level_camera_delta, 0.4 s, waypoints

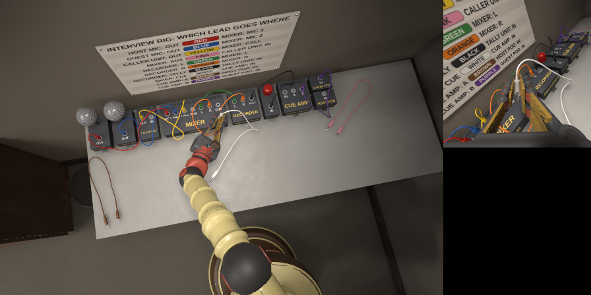R -14 1132 358, 33 35 88, 80 38 -46, 12. Base. Camera 1294, -1 98 21, 100 1 0

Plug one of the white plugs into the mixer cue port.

R491509551516465463488 B500500500
